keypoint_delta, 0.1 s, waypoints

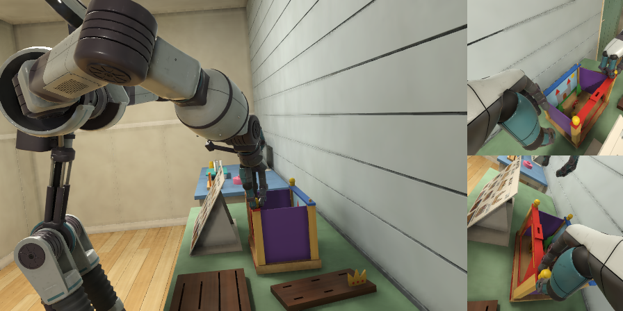R 42 265 1099, 0 100 0, 38 0 92, 10, tips 22 38 153, 30 70 155, 6 65 154. L 40 150 1443, -12 96 -27, -91 0 41, 38, tips 21 -29 153, 30 -87 154, 6 -87 155. Base. Camera 1252, -1 11 99, 100 9 0

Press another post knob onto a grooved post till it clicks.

R501500501504500509496500491t500507498i500496499m500498499 L501499499495501502504501500t500500500i500500500m500500500 B500500500
